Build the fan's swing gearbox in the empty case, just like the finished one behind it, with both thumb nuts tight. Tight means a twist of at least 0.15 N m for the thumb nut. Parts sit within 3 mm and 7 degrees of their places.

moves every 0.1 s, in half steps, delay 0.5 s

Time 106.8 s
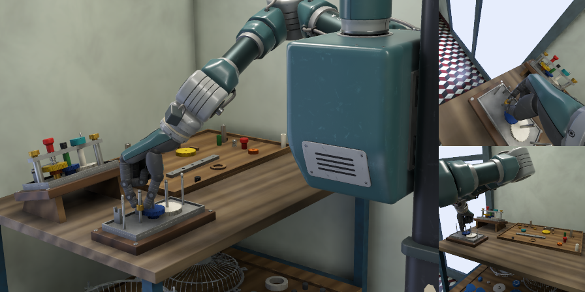C516 R457613563494599487403497525002t515534625i516558625m506544568r490542560l478540554e533536623

R500494500
hold
Ri500498500r500499501
hold
hold
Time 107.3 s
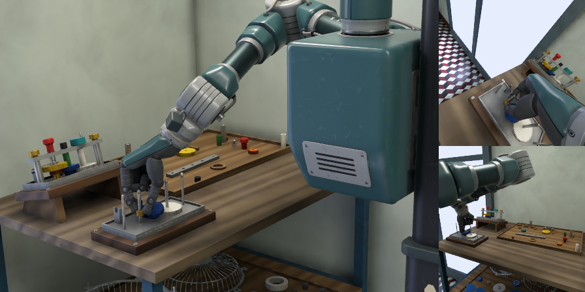C516 R457616563493599487403497525001t518535624i516558626m506544568r490542560l478540554e533538624

Rt499501500i500498500
Rt499499501i500501501m500499507r500499506l501499505
Rt499493501i499509501m500500503r500500503l500499503
R501500499t499487501i498515501m500500505r500500502
Rt500483500i499516500r500500502l500500502
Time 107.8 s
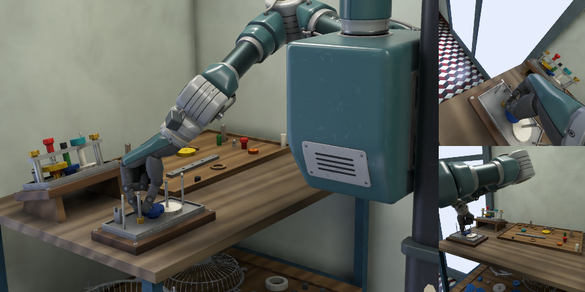C516 R457615563493599487403497525000t516539624i517553624m506544568r490541560l478540554e533537624

Rt500488500i499511500
Rm500500501
Rt500499500
Rt500501500
hold
